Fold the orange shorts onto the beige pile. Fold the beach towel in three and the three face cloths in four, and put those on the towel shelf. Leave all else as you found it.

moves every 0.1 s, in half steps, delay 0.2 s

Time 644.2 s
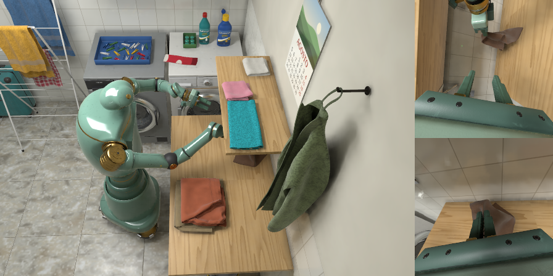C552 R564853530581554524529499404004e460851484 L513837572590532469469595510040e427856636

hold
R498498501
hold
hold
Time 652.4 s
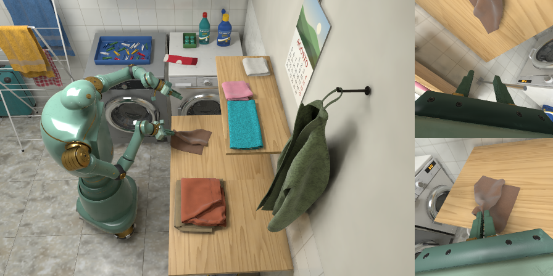C552 R459875550573561531540499408004e384880483 L471831588580560497473540588044e391833641

R514510498499502503500
R532520498499504507500
R538522497497506510500 L500500500
R538524497497506510500
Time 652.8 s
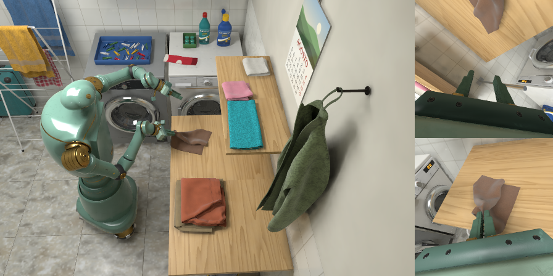C552 R461876550572563530539499408004e385880483 L471831588580560497473540588044e391834641

R532526498497508508500
R527528498497508508500
R524528496497510508500e523484499
R522526495497508508532e531484492
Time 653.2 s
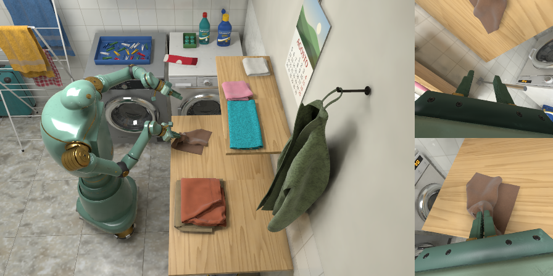C552 R469882549569568525534500406004e389877485 L471831588580560497473540588044e391834641

R513514495498506505500e521490493
R501500497499502503531
R491482495500504504500 L503504497505500507500
R487470488499508507503e502492514 L508512494510500513500
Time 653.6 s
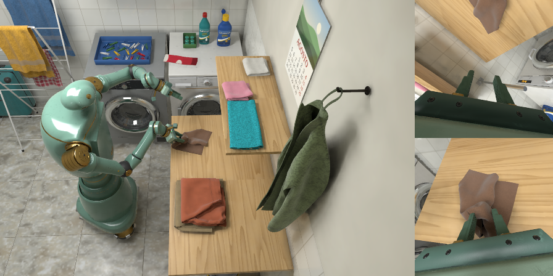C552 R473886548567572520530499405038e394874485 L471832588580560497473540588044e391834641

R485466485497510510500e509488511 L511516491512500514500
R488468486497510510500e517486504 L510516492512498514500
R492478492e532482483 L505508496508498510500
Re549476456
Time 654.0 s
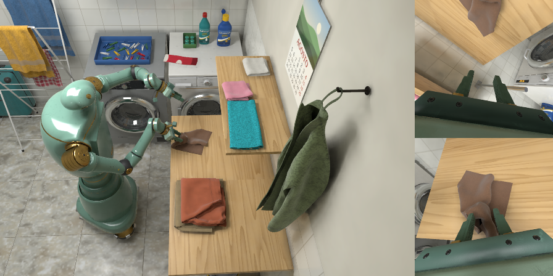C552 R470881546564575516525500403041e394873487 L473834586574567501470531590044e395832638

Re557470444
R499500498e559462443
Re560452445
Re559442450
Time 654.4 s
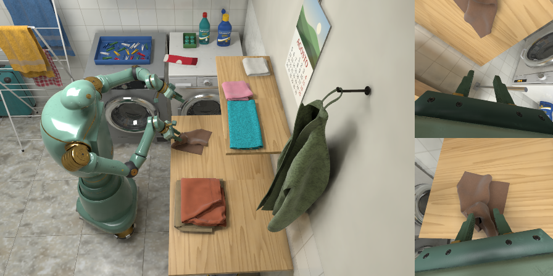C552 R470879546563576514523499403041e403868480 L473835586572569504468528591044e397831636

Re555436456
R498500501e553428461
R498500501501500502505e549422467 L499500498
R495488493500502504500e533440480 L503504497502500506500
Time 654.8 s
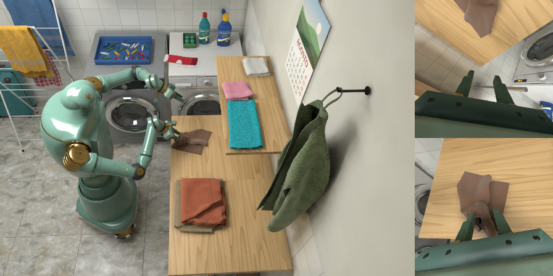C552 R470879546563576514523499403041e418853468 L473835586572569504468528591044e397832636

R490476487499506509500e516464491 L508510494507500512500
R491478473503512512500 L508518488508500514500
R497486460506518515500 L508526484507500512500
R501494454509522516500 L509528479505500513500
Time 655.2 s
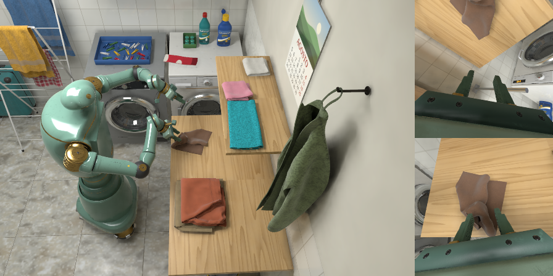C552 R468876543560579512518501402046e423844465 L475837585567574506467523591044e400830634

R503494455511524515503 L509528479505500513500
R503492455511524515500 L508528477503500512500
R501492456509522516494 L508528477503500512500
R501494456509522516500 L508528477505500511500
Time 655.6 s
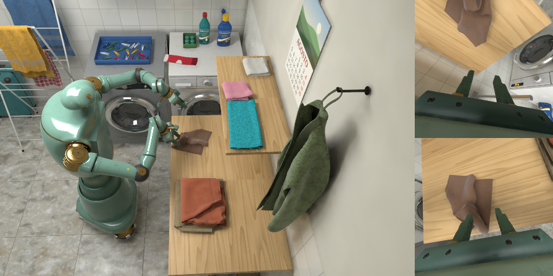C552 R469874534553584508503508400049e423844461 L477843581561579509465517592044e404831630

R502496458511522515500 L510528477505500511500
R501496456511522515500 L510530477503500512500
R501494454509522516500 L509528479503500512500
R500494457509522516500 L509530479505500511500
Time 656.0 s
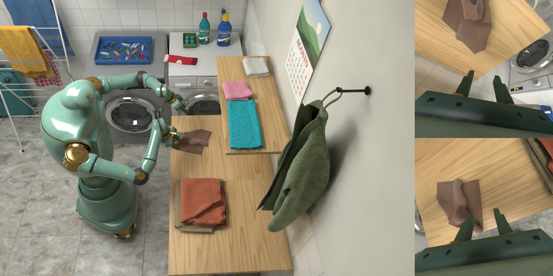C552 R470873525545589507486515402043e423844455 L479849576554584511464511592044e408831624

R500494459509524516500 L508530477505500511500
R501494456509524516500 L508528477503500512500
R501492456510522513500 L508526477503500512500
R500496470506514510500 L505518485503500507500
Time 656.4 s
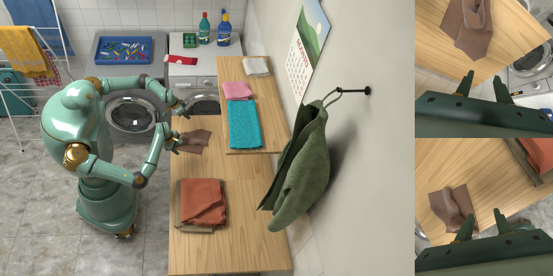C552 R470872516535593506467518407043e423842449 L482856571546588513463506593044e411832617

R499498487
hold
hold
hold
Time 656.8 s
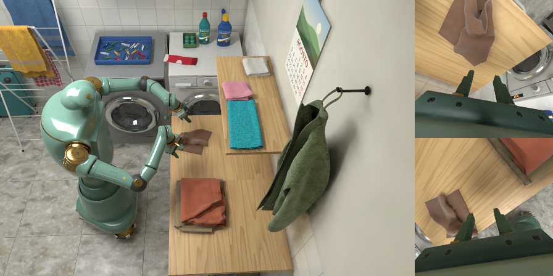C552 R470872511530595507458520411043e423840444 L483859569542590515463502593044e413832613

hold
hold
R498500501
hold
hold
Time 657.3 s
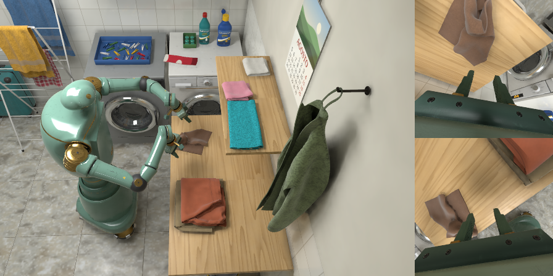C552 R470872511530595507459519411043e423840444 L483859569542590514463503593044e413832613

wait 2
B502502500
B506504500
B510506500
B513507500
B516509500
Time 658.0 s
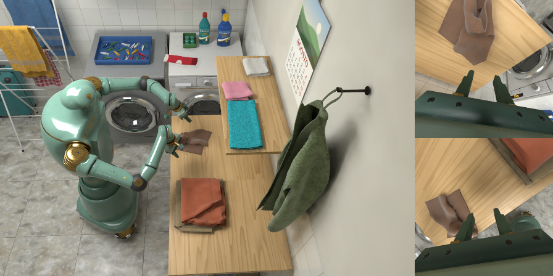C552 R471872512530595507459520411043e424840445 L483859570542590514463503593044e414832614

B518511500
B520512499
B522513499
B523514500
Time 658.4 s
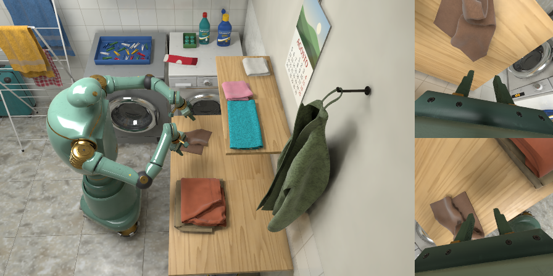C552 R477872516530595507459519411043e430840449 L490859574542590514463503593044e421832618

B523514500
B522514500
B521513500
B520512500
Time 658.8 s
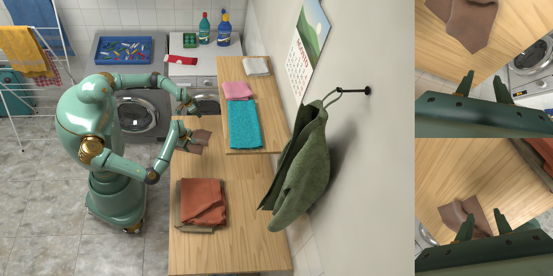C552 R487872522530595507458519411043e439840455 L499859580542590514463503593044e430832624

B518511500
B515509499
B512507499
B508505500
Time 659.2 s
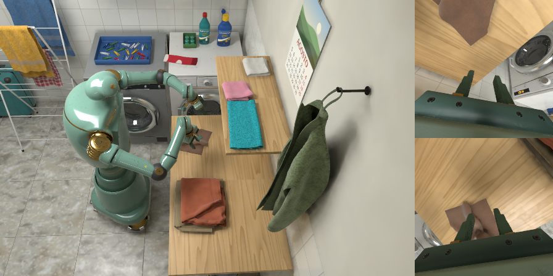C552 R496872528530595507458519411043e448840462 L508859586542590514463503593044e440832631

B505503500
hold
hold
hold
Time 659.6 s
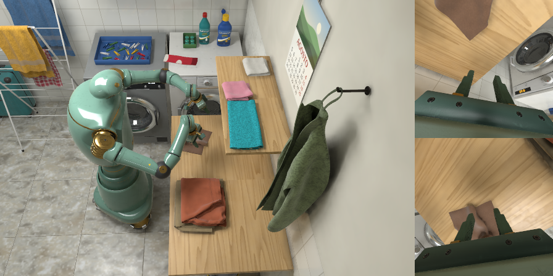C552 R499872530530595507458519411043e451840463 L511859588542590514463503593044e442832632

R501518502497512508500
R504536505493524514500
R505544507490530517500
R504542505490530517503
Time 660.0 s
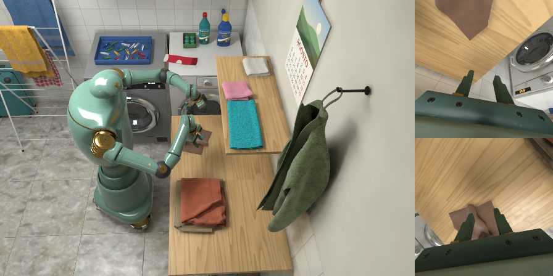C552 R499873530528596505455518412043e451840464 L511859588542590514463503593044e442832632

R502542506492530518500
R504542505493528516500
R502538504496520510495
R499532503500514504500
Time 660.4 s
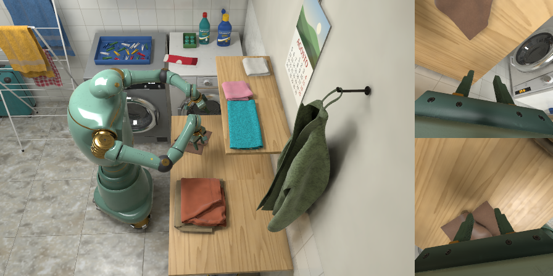C552 R500883531515599493435505424046e453839473 L511859588542590514463503593044e442832632

R496532500503510501500
R496534500503508501500
R499534498503508501500
R500528500503508501500
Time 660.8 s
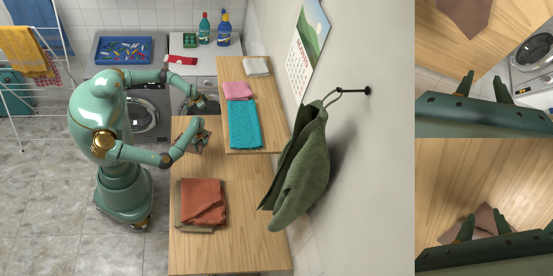C552 R500892531508599491426500433041e452842477 L511859588542590514463503593044e442832632

R500518500503506501500
hold
hold
hold
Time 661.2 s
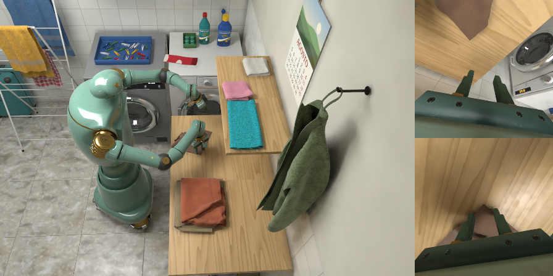C552 R500897531507599492423500436041e451844478 L511859588542590514463503593044e442832632

hold
R500504500
R500510500
R498508501
hold
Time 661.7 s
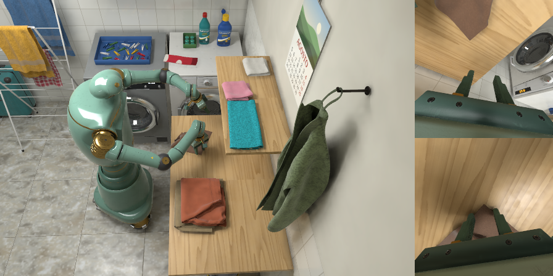C552 R500898531507599492423500437041e451844478 L511859588542590514463503593044e442832632

hold
R497504499500500500490
R497502499500500500490
R498502501500500500494
R500504500498500501503
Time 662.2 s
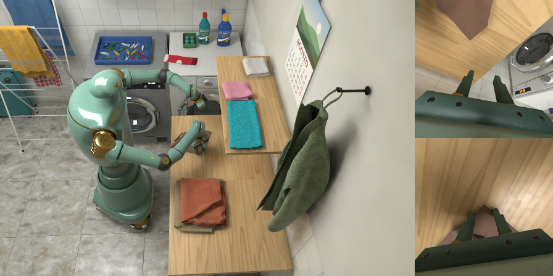C552 R500898531507599492423501437039e451844478 L511859588542590514463503593044e442832632

hold
hold
hold
R497502499500500500490
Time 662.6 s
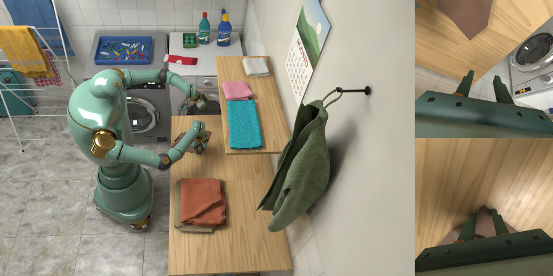C552 R500898531507599492423500437034e451844478 L511859588542590514463503593044e442832632

R497502499500500500490
hold
R499504498500500500503
R499502498500500500495
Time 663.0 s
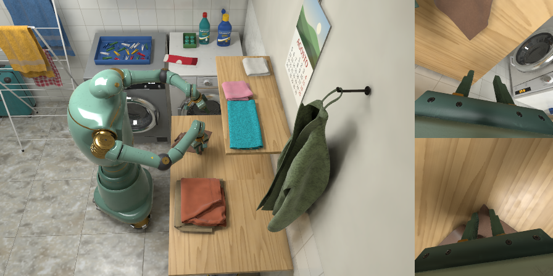C552 R500898531507599492423500437025e451844478 L511859588542590514463503593044e442832632

hold
hold
hold
R498502501500500500492
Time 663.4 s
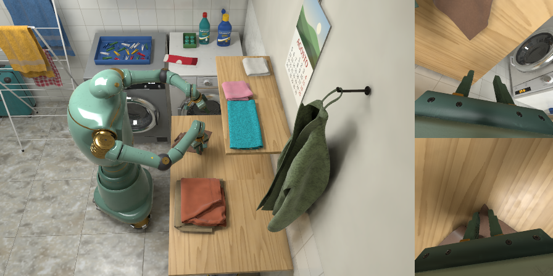C552 R500898531507599492423500437020e451844478 L511859588542590514463503593044e442832632

hold
hold
R497502499
R497502499498500501495
hold
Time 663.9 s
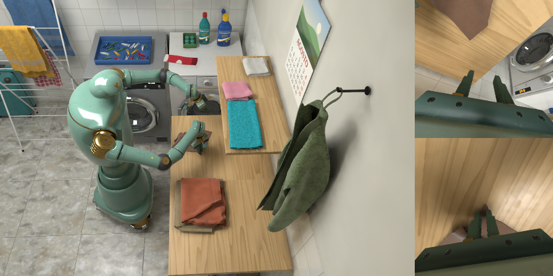C552 R500898531507599492423501437012e451844478 L511859588542590514463503593044e442832632

R500502500500500500504
hold
R497502499500500500495
hold
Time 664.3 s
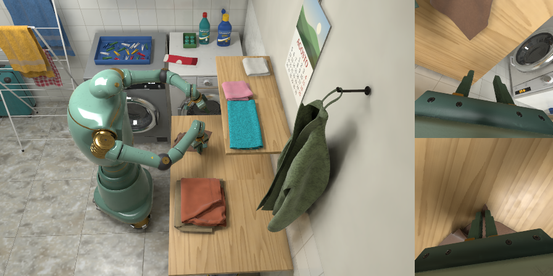C552 R500898531507599492423500437008e451844478 L511859588542590514463503593044e442832632

hold
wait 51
R500492500497498499515
R498482501495496498530
R498478501494494496500
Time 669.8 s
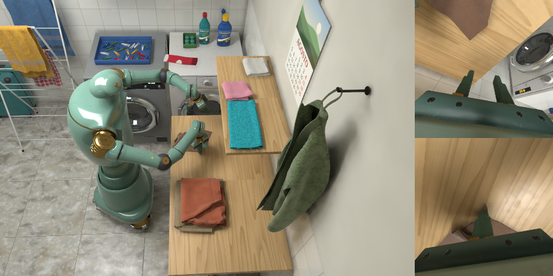C552 R500898531507599492423501437000e451844478 L511859588542590514463503593044e442832632

R497478499493494494505 L498498501
R501486497492488490500 L500498504500502500500
R502494499488482486506 L500498511499506503500
R502500499482478483500 L500498515500506504500
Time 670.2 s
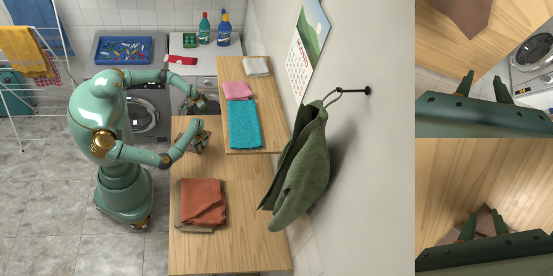C552 R500894531510599488425500434035e452842478 L511859588542590514463503593044e442832632

R502500499482478483505e495512504 L499498518499506503500
R504500498484478483500 L498498516499506503500
R504500500484478483500 L499498513499506503500
R502504499486480482500 L499498509499504503500
